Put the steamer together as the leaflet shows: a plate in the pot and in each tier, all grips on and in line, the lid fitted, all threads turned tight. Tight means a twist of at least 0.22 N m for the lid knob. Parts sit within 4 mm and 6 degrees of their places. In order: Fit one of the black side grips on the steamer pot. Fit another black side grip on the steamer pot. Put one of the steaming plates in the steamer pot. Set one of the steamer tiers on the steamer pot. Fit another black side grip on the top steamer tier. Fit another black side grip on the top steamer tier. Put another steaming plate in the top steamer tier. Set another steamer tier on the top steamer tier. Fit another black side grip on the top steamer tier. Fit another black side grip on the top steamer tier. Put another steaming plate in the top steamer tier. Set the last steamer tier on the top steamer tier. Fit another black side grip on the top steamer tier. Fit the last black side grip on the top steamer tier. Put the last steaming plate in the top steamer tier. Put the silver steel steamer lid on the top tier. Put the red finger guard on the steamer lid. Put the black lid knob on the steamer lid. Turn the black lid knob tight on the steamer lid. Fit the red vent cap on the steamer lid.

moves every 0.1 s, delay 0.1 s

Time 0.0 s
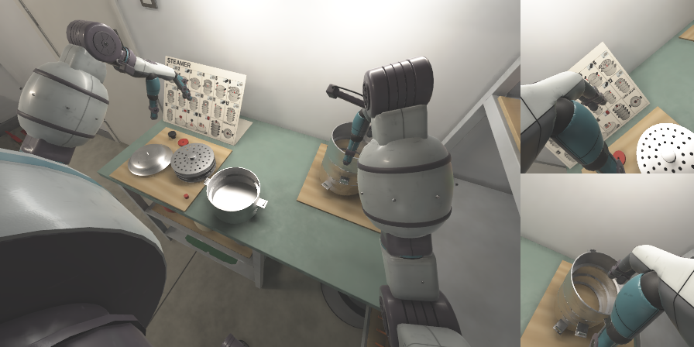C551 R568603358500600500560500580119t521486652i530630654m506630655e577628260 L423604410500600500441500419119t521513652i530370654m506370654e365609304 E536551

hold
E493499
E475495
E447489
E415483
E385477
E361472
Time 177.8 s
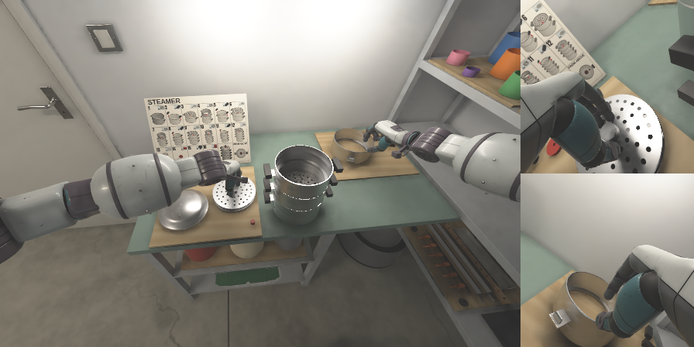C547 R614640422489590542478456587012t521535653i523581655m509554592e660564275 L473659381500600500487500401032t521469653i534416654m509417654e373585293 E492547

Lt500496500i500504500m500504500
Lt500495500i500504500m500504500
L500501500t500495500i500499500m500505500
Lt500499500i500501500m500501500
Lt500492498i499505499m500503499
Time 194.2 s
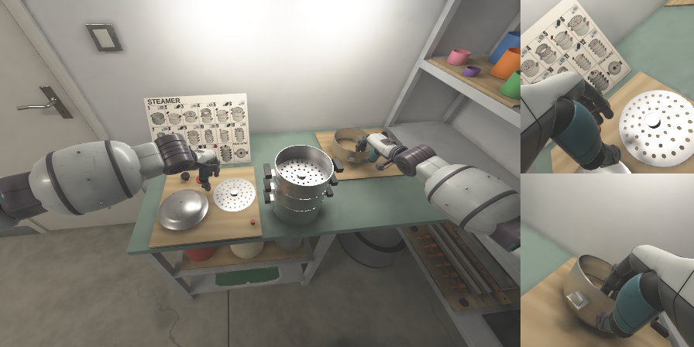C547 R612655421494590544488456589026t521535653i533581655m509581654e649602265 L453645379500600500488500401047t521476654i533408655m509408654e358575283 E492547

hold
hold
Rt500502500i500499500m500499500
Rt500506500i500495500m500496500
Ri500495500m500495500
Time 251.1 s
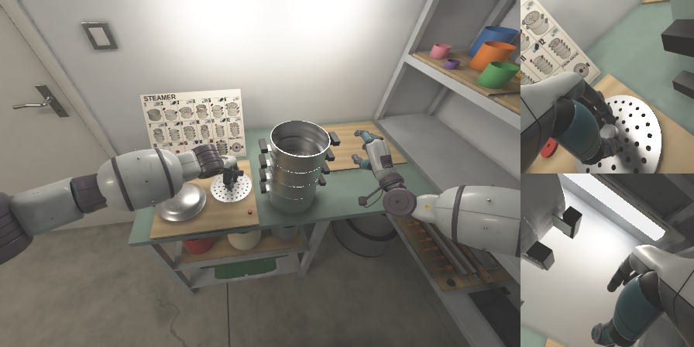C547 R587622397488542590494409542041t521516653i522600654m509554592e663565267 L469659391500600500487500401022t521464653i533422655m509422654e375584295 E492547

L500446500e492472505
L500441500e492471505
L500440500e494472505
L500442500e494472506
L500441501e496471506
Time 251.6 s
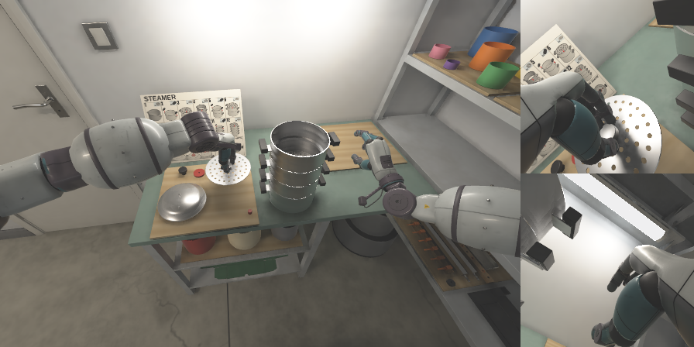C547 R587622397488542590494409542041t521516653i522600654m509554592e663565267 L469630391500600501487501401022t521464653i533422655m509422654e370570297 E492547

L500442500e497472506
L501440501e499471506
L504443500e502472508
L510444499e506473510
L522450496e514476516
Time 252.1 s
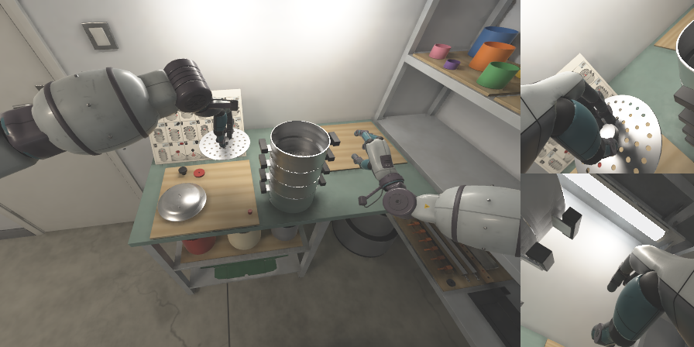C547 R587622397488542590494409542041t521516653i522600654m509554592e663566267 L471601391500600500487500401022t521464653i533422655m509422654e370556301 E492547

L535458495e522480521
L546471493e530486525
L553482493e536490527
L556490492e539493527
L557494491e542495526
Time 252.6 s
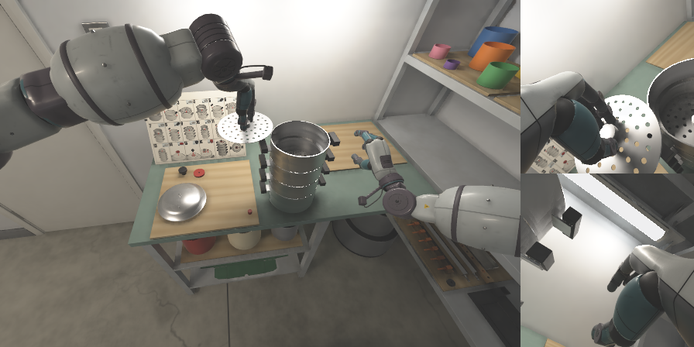C547 R587622397488542590494409542041t521516653i522600654m509554592e663566267 L494587387500600500487500401022t521464653i533422655m509422654e385550313 E492547

L557494491e543495524
L556494491e545495523
L556496491e546496521
L554499491e545498518
L542504494e535501512
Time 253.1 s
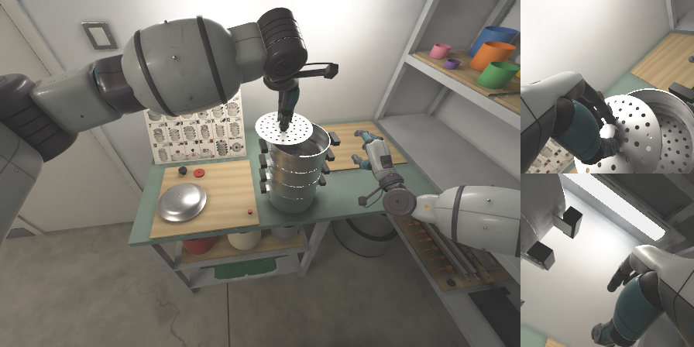C547 R587622397488542590494409542041t521516653i522600654m509554592e663566267 L522585382500600500487500401022t521464653i533422655m509422654e409547324 E492547

L527510495e522505507
L511509498
L502503499
hold
hold
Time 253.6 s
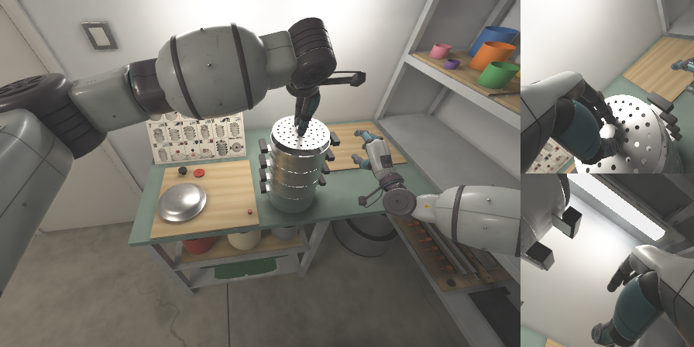C547 R587622397488542590494409542041t521516653i522600654m509554592e663565267 L530588381500600500487500401022t521464653i533422655m509422654e415549326 E492547

L501506500499500500500
L501511501
L501513501499500501500
L500508501
L500507500
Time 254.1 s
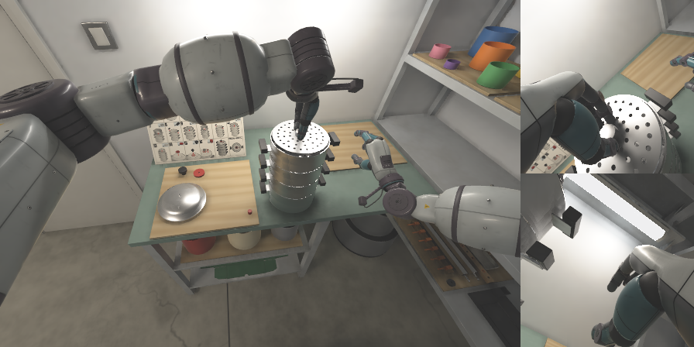C547 R587622397488542590494409542041t521516653i522600654m509554592e663565267 L530593381499600499487499401022t521464653i533422655m509422654e415551326 E492547

L500506499
L500504499
L500501500
hold
hold
L500508499
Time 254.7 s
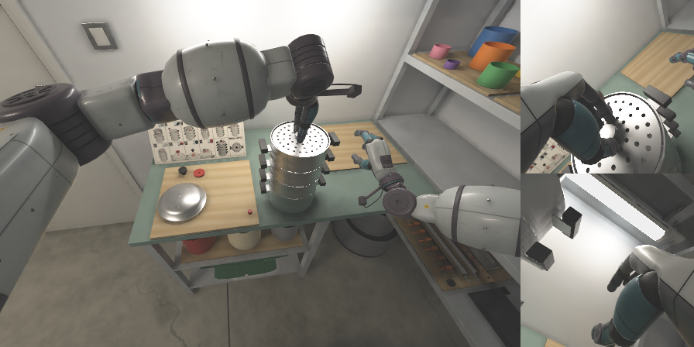C547 R587622397488542590494409542041t521516653i522600654m509554592e663566267 L530595382499600499487499401022t521464653i533422655m509422654e415552326 E492547

L500517499e499507499
L500525500e499511499
L500523501e499511498
L500520500e499511498
L500515499e499508498
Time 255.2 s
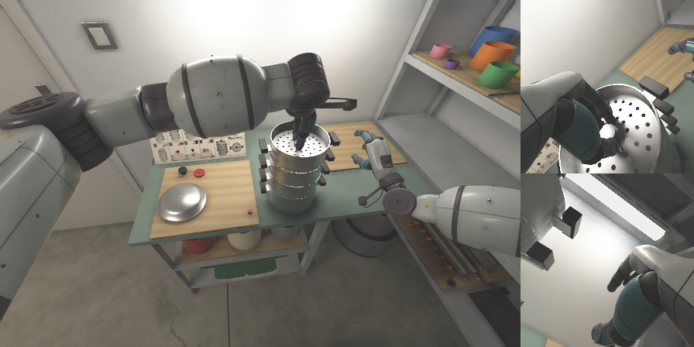C547 R587622397488542590494409542041t521516653i522600654m509554592e663565267 L530604382499600499487499401022t521464653i533422655m509422654e415557325 E492547

L500512499e500507499
L500508500e500505499
R500500500 Le500502500
hold
L500502500
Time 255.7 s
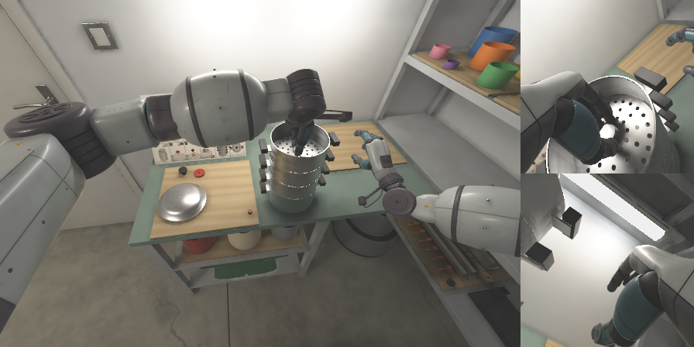C547 R587622397488542590494409542041t521516653i522600654m509554592e663566267 L530609382499600499487499401022t521464653i533422654m509422654e415560325 E492547

L500502500499500500500
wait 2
L500500500
Lt501482495i499508498m500508497
Lt500494499i500503499m500503499
Lt500501500i500499500m500499500
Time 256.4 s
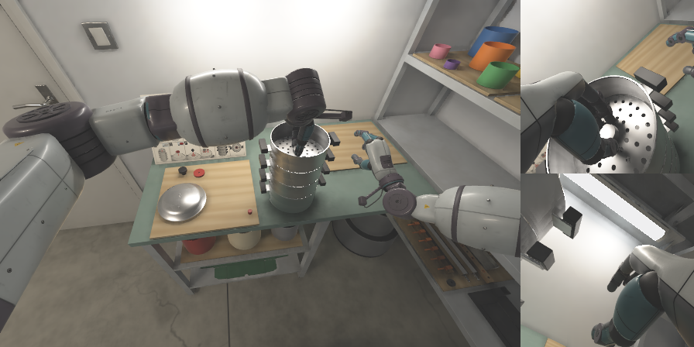C547 R587622397488542590494409542041t521516653i522600654m509554592e663566267 L530609382499600499487499401025t521466653i534421655m509421655e415560325 E492547

hold
L500500500i500499500
Lt500501500i500499500m500499500
Lt500503500i500497500m500497500
Lt500506500i500492500m500492500
Lt501507500i500488500m500491500
Lt501504500i500489500m500494500
Li500492500
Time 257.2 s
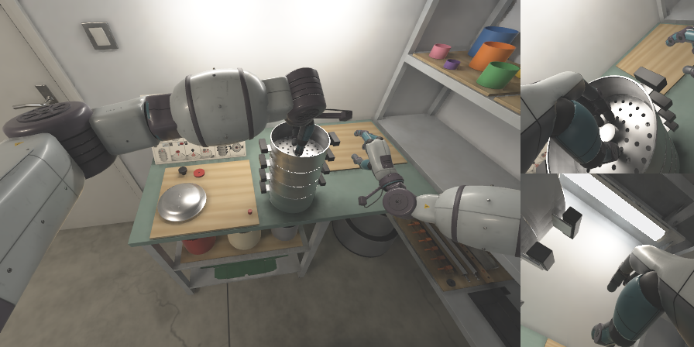C547 R587622397488542590494409542041t521516653i522600654m509554592e663566267 L530609381499600498487498401043t521473653i534409654m509411655e415559325 E492547

hold
Li500499500
hold
Li500502500
Li500503500
hold
L500498500i500503500
L500487500
L500474500
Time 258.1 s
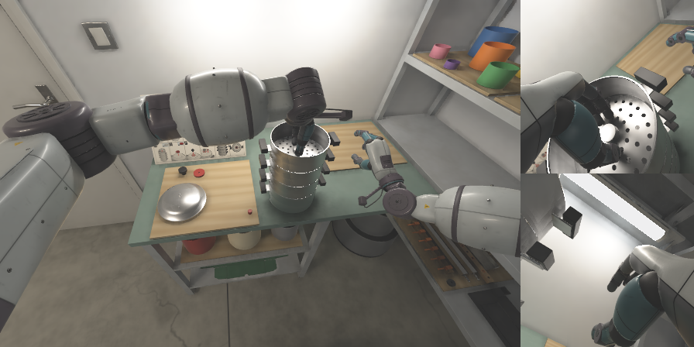C547 R587622397488542590494409542041t521516653i522600654m509554592e663566267 L530605381500600499487498401043t521474653i534410654m509411655e415559325 E492547

L500462500e501478503
L500459499e501475503
L501462500e502477503
L500471500
L500484501
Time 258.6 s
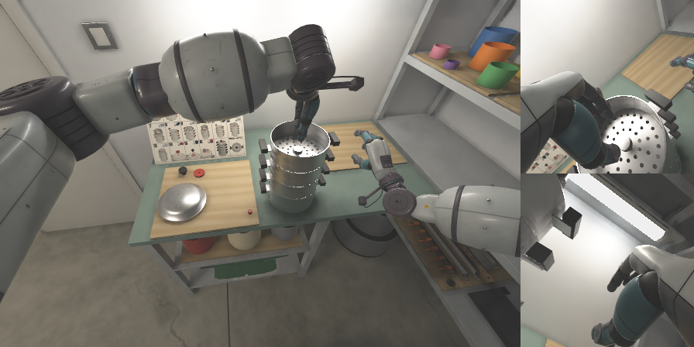C547 R587622397488542590494409542041t521516653i522600654m509554592e663566267 L530588381499600499487498401043t521474653i534411654m509411655e415548326 E492547

hold
L500501500
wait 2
Lt500504501i499494502m500505497
Lt500516502i496481503m498521484
L500500500t500528501i493472501m498532463
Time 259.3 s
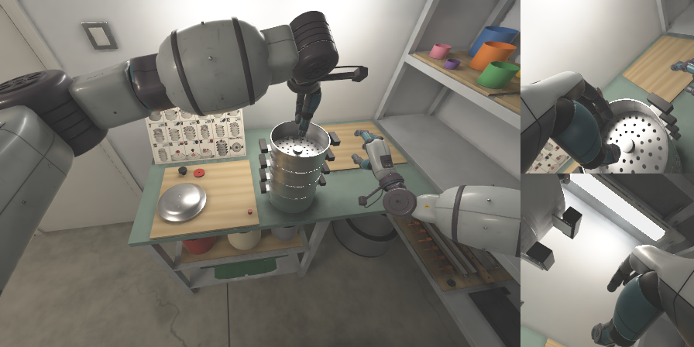C547 R587622397488542590494409542041t521516653i522600654m509554592e663565267 L530587381499600498487498401046t521476654i533406656m509415652e416548326 E492547

Lt500531498i493469497m500527453
Lt500524496i492480495m501512464
Lm501502478
Li497497499m501500490
Lm500500494
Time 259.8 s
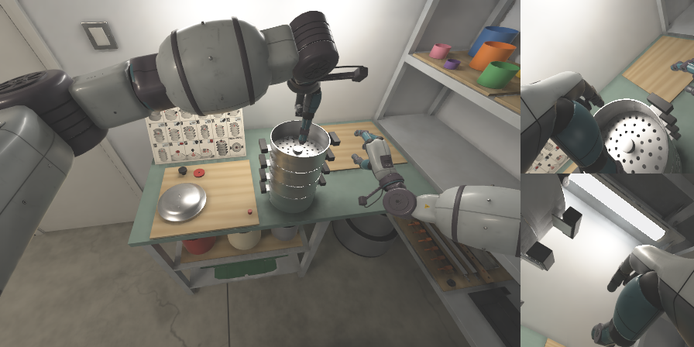C547 R587622397488542590494409542041t521516653i522600654m509554592e663565267 L530587381499600498487498401085t521513652i522370653m508445595e416548326 E492547

Lm500500498
hold
hold
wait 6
L490492499500503500500t500491502i500503501
L478486498500506500500t500487502i499506502
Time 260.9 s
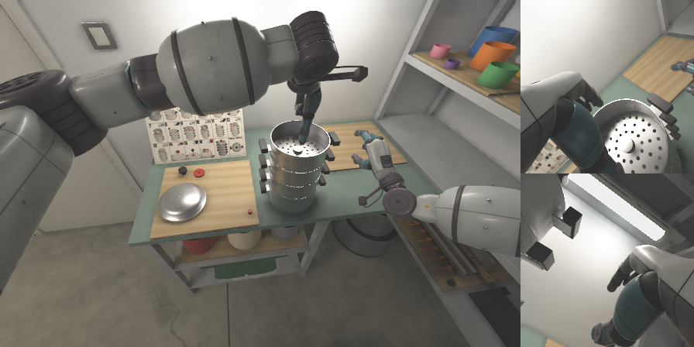C547 R587622397488542590494409542041t521516653i522600654m509554592e663565267 L529586381499600498486498401083t521512652i522371653m508446593e414547326 E492547

L463489497500512500500t500486501i499509501
L453500497500517499500t500488500i500510501e446505478
L447510496500520499500t500490500i500509500e441510472
L447514496500520499500t500491500i500506499e443513469
L449516496500521499500t500491495i500506499e448514468
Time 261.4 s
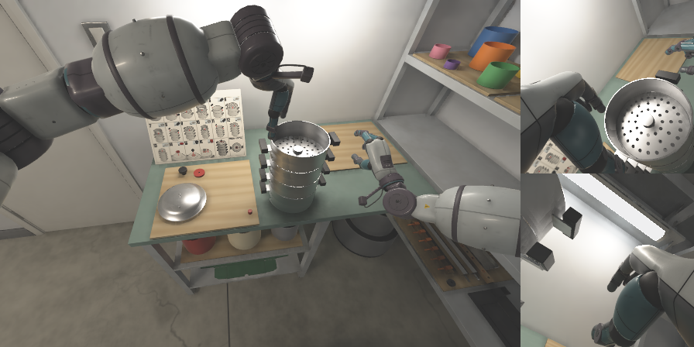C547 R587622397488542590494409542041t521516653i522600654m509554592e664566267 L506587380499600500459499409055t521492653i521387655m508446593e389550315 E492547

L450515497499521499500t501489488i500508500
L449515496499520499500t502490484i500510495
L449515496499520499500i501510490
L448516496500520500500t501494491i502509485e465509467
L449515497500520500500t501493495i503508485e469507469
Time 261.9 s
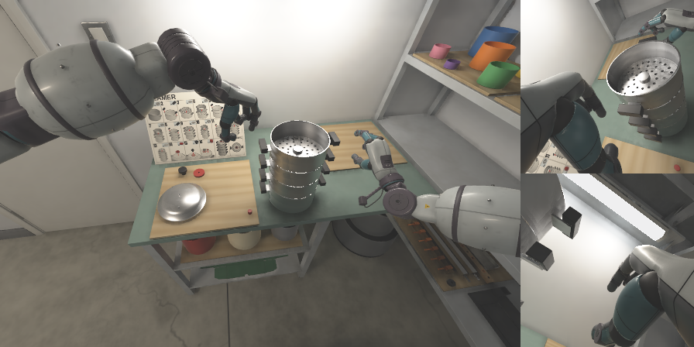C547 R587622397488542590494409542041t521516653i522600654m509554592e663565267 L480594377499600500429499430032t524477636i523403644m508446593e367556298 E492547

L449515497499520499500t500490497i502509491e473508471
L449517497499520499500t500491499i502509496e477510473
L449516497499521500500t500495500i501510500e481509476
L449515497499521500500i501510500e485508479
L449516496499520500500t500496500i500505500e488508482
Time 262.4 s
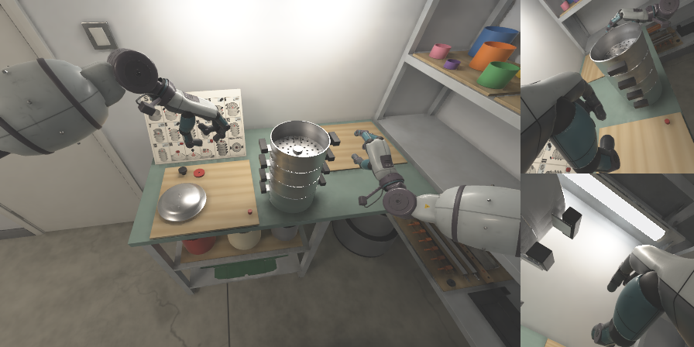C547 R587622397488542590494409542041t521516653i522600654m509554592e663565267 L454602376499600501408500460014t524466633i526418636m508446593e356560285 E492547

L450517497499520500500t500501500i500501499e490508485
L451520497499520500500t501500499i501504498m500500498e494509489
L454525497499520500500t500502500i500501500m501500500e497510493
L460532498499520500500t500498500i500501501e501511497
L468541498499521501500t500496500i500500501m500500501e506515503
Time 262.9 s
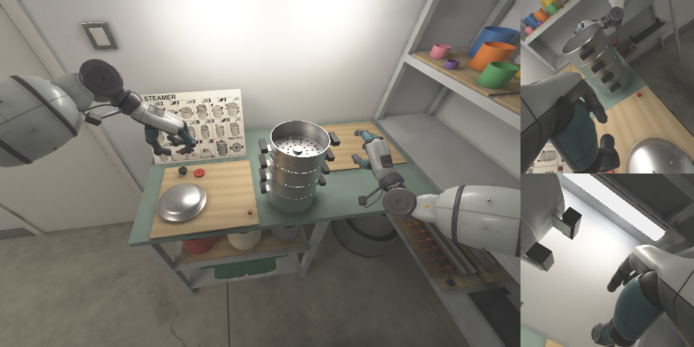C547 R587622397488542590494409542041t521516653i522600654m509554592e663566267 L429616374501600501400501498011t524465633i526422635m509446593e352565278 E492547

L480547499499520501500t500496499i501504499m499500499e511518508
L489551500499518501500t499500500i500501500m499500500e513519511
L496556500499512501500t500501500e513521509
L499556500500506501500t500496499i500504499m500500498e511521505
L500546499500502501500t500498500i500499500m500500501e509517502
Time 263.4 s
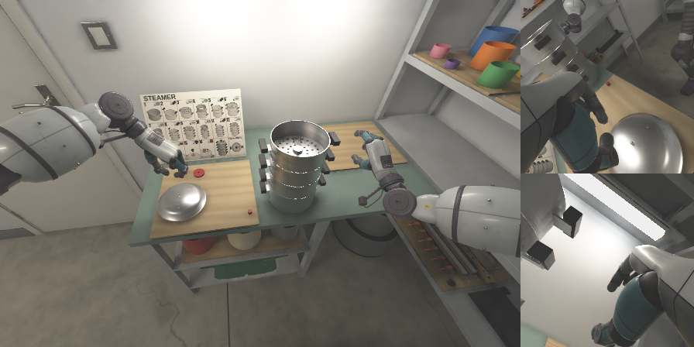C547 R587622397488542590494409542041t521516653i522600654m509554592e663565267 L424639373501600500402501520007t524462632i526424635m508446592e357575281 E492547

L500534499t500499501m500500501e506513501
L500518500
hold
hold
hold
